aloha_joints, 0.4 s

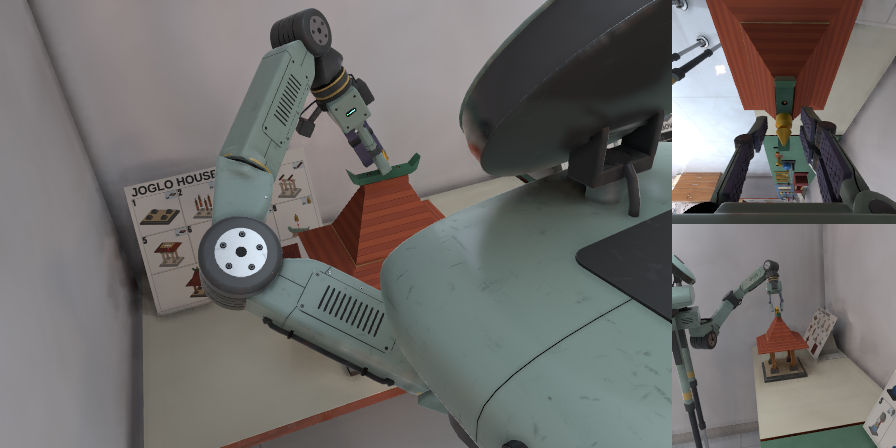R joints -57 115 59 90 42 101 -136, 645 -58 375, -6 -42 -90, 99 -14 0, 42. Torso joints 607. Base. Camera -87 332 768, 78 -32 -53, -43 -90 -10
[-0.991, 1.999, 1.024, 1.564, 0.737, 1.764, -2.366, 0.35, 0.607, 0.000, 0.000, 0.000]

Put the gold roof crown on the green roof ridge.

[-1.001, 2.043, 0.986, 1.498, 0.699, 1.825, -2.359, 0.35, 0.607, 0.000, 0.000, 0.000]
